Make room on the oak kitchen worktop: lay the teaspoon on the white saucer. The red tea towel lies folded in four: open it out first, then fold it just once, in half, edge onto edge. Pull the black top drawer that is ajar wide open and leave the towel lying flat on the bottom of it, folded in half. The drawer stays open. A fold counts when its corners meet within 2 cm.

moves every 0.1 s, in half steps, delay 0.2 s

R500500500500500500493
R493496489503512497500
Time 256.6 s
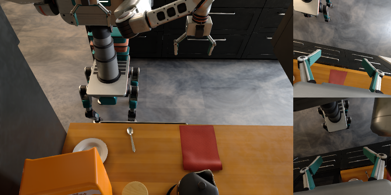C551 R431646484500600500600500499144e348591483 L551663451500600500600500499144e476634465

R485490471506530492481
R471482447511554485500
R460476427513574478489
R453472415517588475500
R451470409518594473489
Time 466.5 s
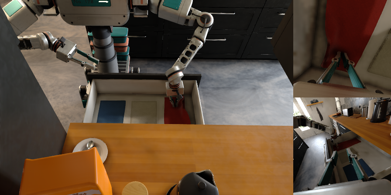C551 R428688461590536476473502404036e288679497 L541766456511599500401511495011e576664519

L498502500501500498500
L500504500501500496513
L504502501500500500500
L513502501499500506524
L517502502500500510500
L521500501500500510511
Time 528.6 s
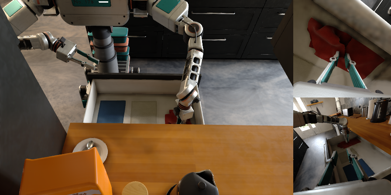C551 R428688461590536476473502404036e288679496 L545756413500600500532500405022e557662491

L486466551509570510500
L483480556509580510500
L481486558509586512500
L482490562509588512500
L482492562509588512497e518498524
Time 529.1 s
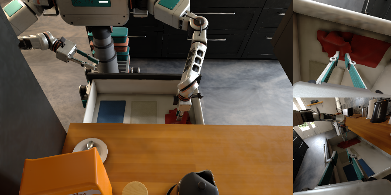C551 R428688461590536476473502404036e288679496 L542747422496600505495504400022e563657497

L484498561509588512500e516498523
L484502560509588512500
L486510561509588512493
L484518561509588512489
L486524563509588512500
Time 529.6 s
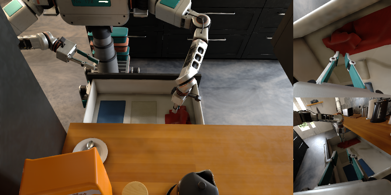C551 R428688461590536476473502404036e288679497 L539747435494599514435507424022e567658502

L486530563509588512489
L488532561509586512500
L487534559509584512500
L488532552507576511500
L490526544506562509500
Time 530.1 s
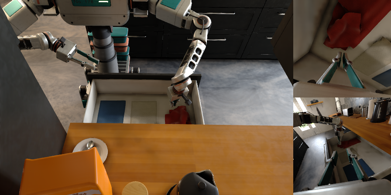C551 R428688461590536476473502404036e288679497 L536751445497598522405504468007e569660505

L494516528503542505500
L497508515503522503503
L499504506500508502503e499496496
L500502502500502500503
L500500500500500500503
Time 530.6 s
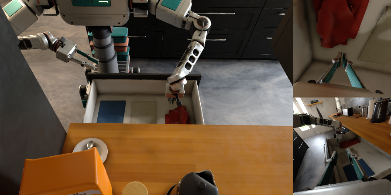C551 R428688461590536476473502404036e288679497 L535755452500597525400500502007e569663507

L500500500500500500497
hold
hold
hold
hold
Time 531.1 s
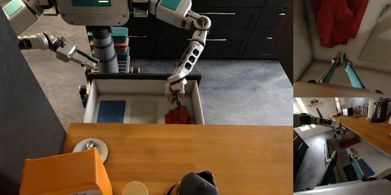C551 R428688461590536476473502404036e288679497 L535756452500597525400500502010e569662507

hold
L494516485
L487530470
L485540464
L486540468
L493536479
